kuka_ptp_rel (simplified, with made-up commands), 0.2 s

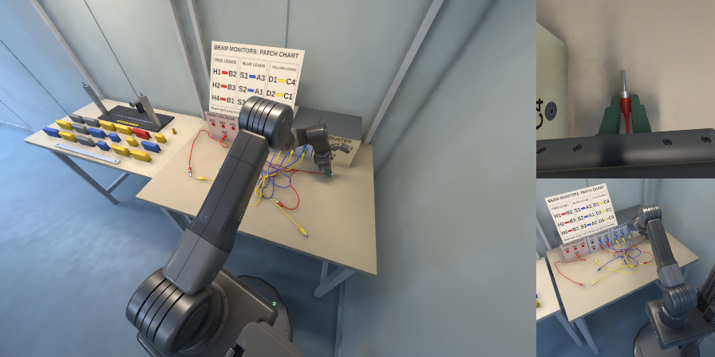R joints 88 68 53 -29 56 91, -56 -710 876, -39 -12 -91, -30 96 0, 13. Torso joints 494. Base. Head -57 50. Camera -130 -69 1531, 35 -54 -77, -84 -54 0

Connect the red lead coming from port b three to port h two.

PTP_REL {A1 -1.28, A2 -4.11, A3 2.76, A4 0.45, A5 1.09, A6 -1.03}
GRIP(0.0)
